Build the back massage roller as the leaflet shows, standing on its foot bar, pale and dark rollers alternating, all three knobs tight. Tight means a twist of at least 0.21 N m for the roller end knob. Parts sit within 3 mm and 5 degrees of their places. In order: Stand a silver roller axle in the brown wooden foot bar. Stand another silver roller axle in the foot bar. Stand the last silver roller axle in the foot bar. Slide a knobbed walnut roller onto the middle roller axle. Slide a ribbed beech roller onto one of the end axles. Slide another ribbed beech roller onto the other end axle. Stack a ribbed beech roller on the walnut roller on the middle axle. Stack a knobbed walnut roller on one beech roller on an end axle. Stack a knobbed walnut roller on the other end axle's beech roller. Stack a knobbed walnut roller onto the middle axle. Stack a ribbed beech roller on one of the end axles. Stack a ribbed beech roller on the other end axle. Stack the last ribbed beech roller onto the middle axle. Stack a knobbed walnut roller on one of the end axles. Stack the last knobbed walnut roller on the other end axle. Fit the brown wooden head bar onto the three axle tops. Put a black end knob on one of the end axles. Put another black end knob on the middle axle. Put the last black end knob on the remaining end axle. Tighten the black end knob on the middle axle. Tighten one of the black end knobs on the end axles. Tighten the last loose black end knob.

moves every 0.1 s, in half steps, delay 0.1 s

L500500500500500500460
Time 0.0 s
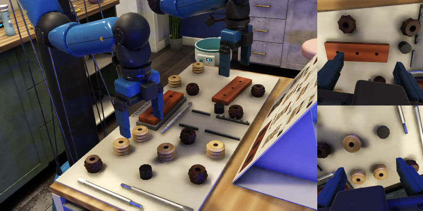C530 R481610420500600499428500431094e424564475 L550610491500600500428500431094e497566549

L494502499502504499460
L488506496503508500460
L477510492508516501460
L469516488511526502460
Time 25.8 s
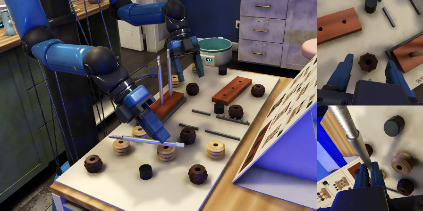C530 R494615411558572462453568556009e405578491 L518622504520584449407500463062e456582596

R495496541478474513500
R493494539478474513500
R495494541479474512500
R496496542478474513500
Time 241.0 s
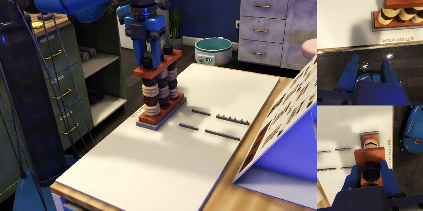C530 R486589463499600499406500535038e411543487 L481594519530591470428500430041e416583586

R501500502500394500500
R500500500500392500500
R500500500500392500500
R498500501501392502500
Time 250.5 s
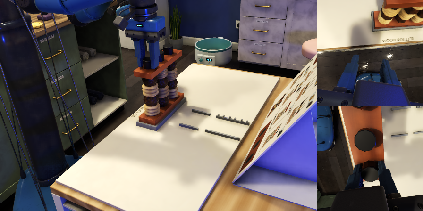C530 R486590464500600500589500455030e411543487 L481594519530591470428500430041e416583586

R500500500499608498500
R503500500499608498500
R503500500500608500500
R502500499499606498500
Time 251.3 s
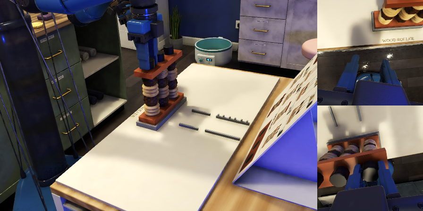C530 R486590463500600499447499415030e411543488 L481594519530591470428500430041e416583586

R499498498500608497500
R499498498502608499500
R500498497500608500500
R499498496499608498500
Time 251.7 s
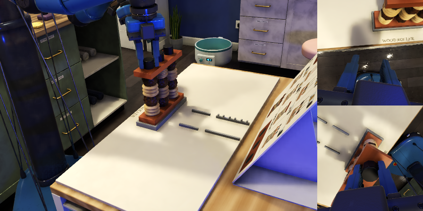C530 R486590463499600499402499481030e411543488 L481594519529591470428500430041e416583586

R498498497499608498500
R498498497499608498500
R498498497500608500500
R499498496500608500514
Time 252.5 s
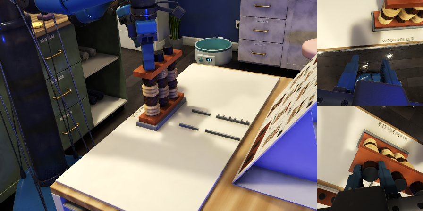C530 R486590463499600500497500600037e410543487 L481594519529591470428500430041e416583586

R498500501
hold
hold
hold
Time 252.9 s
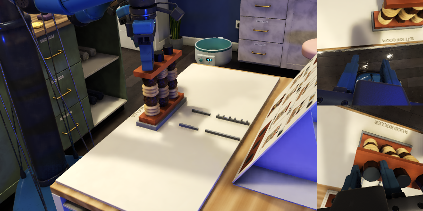C530 R485590463499600500507500600038e410543487 L481594519530591470428500430041e416583586

hold
R500500500500454500500
R500500500500408500500
R498498501500394500500
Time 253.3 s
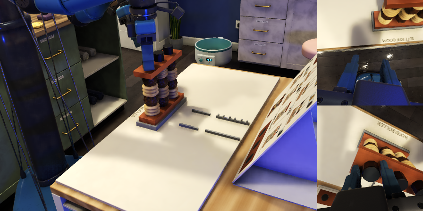C530 R485590463499600500482500598038e410543488 L481594519530591470428500430041e416583586

R498500501500392500500
R500500500500392500500
R500498500500392500500
R500498500500392500500
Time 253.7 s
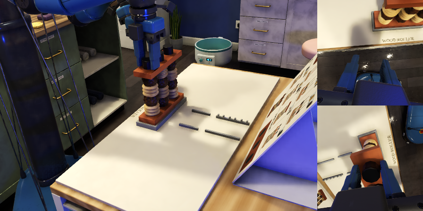C530 R485590463499600499416500554038e410543488 L481594519530591470428500430041e416583586

R498500501501392502500
R498500501501392502500
R500498500500392500500
R500498500500394500500
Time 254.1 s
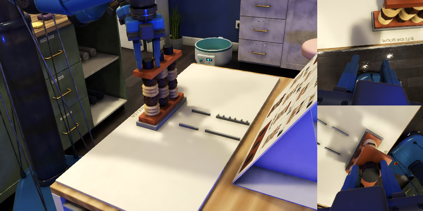C530 R485590463499600499401499484038e410543488 L481594519530591470428500430041e416583586

R498500501500392500500
R498500501500392500500
R498500501500392500500
R500500500500392500500
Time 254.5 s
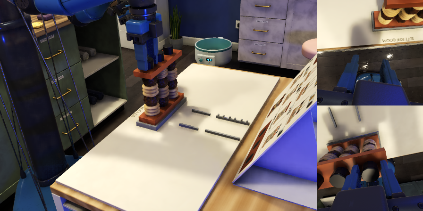C530 R486590463500600499454499411038e410544488 L481594519530591470428500430041e416583586

R500500500501394502500
R500500500501392502500
R500498500500392500500
R498498501500394500500
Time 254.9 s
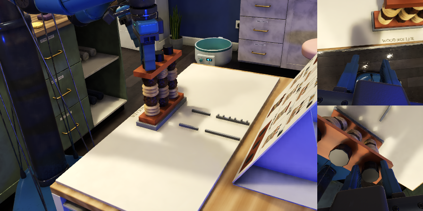C530 R486590464500600500525500403038e410543488 L481594519530591470428500430041e416583586

R498498501500394500500
R500498500500392500500
R500500500500392500489
R500500500500392500500
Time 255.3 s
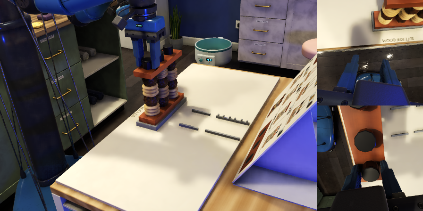C530 R486590464500600500593500462038e410543488 L481594519530591470428500430041e416583586

R500498500500408500500
R500498500500484500500
R498500501500564500500
R498500501500600500500
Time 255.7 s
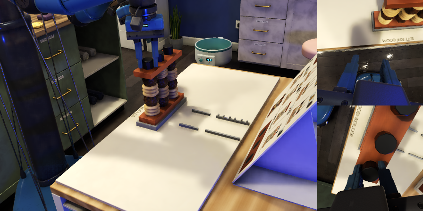C530 R486590464500600500600500496031e410543488 L481594519530591470428500430041e416583586

R500500500500606500500
R500500500500606500500
R500500500500606500500
R500500500500606500500
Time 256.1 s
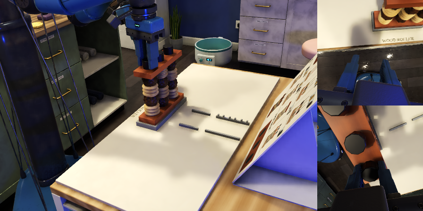C530 R486590464500600500566500424030e410543488 L481594519530591470428500430041e416583586

R500500500500606500500
R500500500499606498500
R500500500500606500500
R500500500500606500500
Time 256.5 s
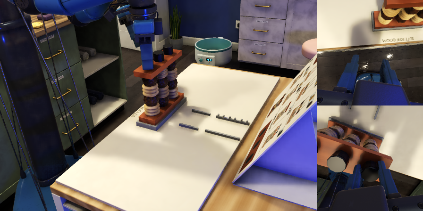C530 R486590464501600500490500401030e410544488 L481594519530591470428500430041e416583586

R500498500498606501500
R498498501498606501500
R498498501500606500500
R498500501500606500500
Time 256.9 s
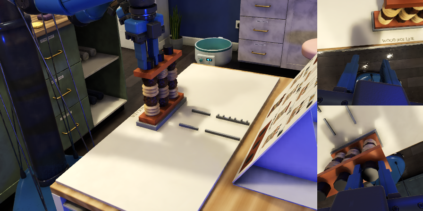C530 R485590464500600499421500439030e410544488 L481594519529591470428500430041e416583586

R497500500500606500500
R497500500500606500500
R499500498500606500500
R499500498501606502500
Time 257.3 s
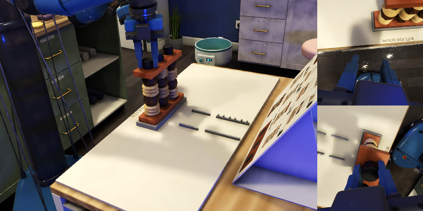C530 R485590464500600499400500506030e410544488 L481594519530591470428500430041e416583586

R499500498501606502500
R498500501500608500500
R500500503498602501492
R500500503498572501500
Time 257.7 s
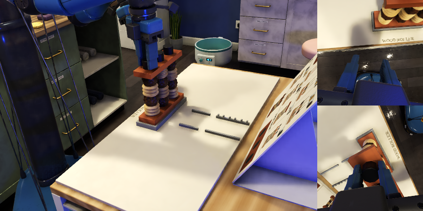C530 R485590464499600500443499582031e410544488 L481594519530591470428500430041e416583586

R500498500500542500500
R499498498500530500500
R499498498500528500500
R498498501500526500500
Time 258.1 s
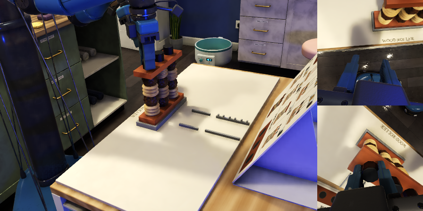C530 R485590464499600500473500596030e410544488 L481594519530591470428500430041e416583586

R498498501500528500500
R500498500500528500500
R499498498500528500504
R499498498500528500500
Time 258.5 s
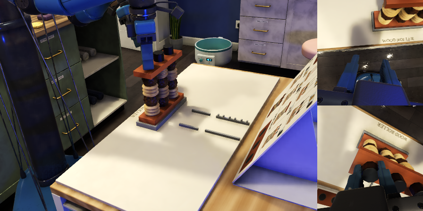C530 R485590464499600500491499600030e410544488 L481594519530591470428500430041e416583586

R500498500500526500500
R500500500500518500500
hold
hold
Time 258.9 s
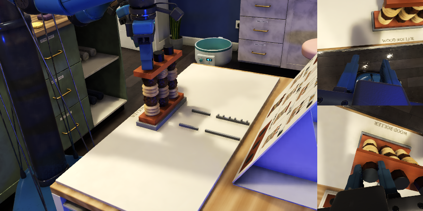C530 R485590464499600501506499600030e410544488 L481594519530591470428500430041e416583586

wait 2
R502500499
R503500498500502500515
R502500496499502498512
hold
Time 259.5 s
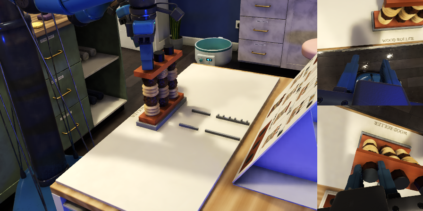C530 R485590464499600501506499600030e410543487 L481594519530591470428500430041e416583586

R502500499
R501498502
R501490502
R498480501
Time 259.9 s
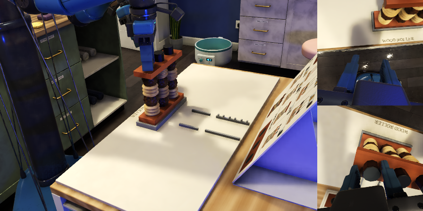C530 R485590463499600500506500600042e410543487 L481594519529591470428500430041e416583586

R498468497500498500500
R499462491498494497528
R494460482496488491500
R488462469494482487500
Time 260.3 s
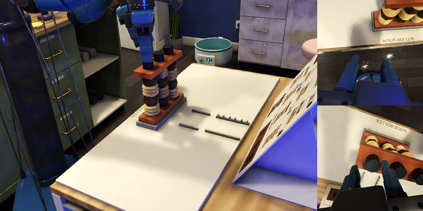C530 R485584463501600499504501600042e411543487 L481594519530591470428500430041e416583586

R474468457490476485500
R461478449487472485500
R446488445484470484500
R435492446482470486500
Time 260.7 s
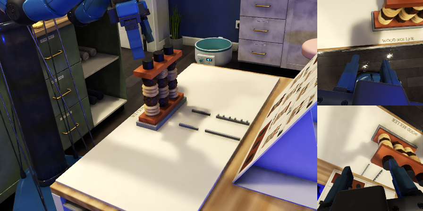C530 R479577452514599492484510598070e404550485 L481594519529591470428500430041e416583586

R432496453484472487500
R436500462485474489500
R454502474489480491500
R475502486494488495500
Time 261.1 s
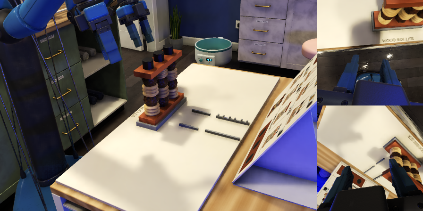C530 R464576442527595484466525591070e390562484 L481594519529591470428500430041e416583586

R491502494496494498500
hold
hold
hold
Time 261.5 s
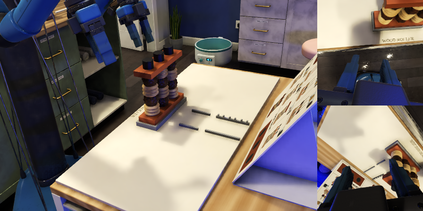C530 R462576441529594483463528589070e386565484 L481594519530591470428500430041e416583586

hold
hold
hold
hold
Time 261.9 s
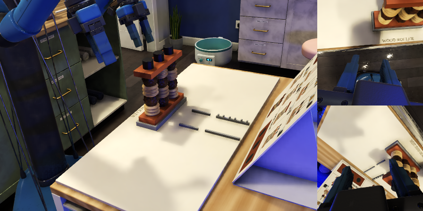C530 R462576441529594483463528589070e386565484 L481594519530591470428500430041e416583586

hold
hold
hold
hold
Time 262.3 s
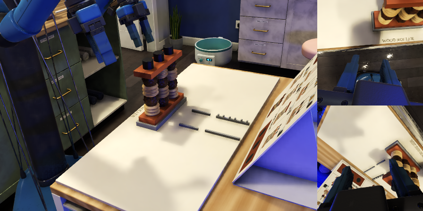C530 R462576441529594483463527589070e386565484 L481594519530591470428500430041e416583586

done
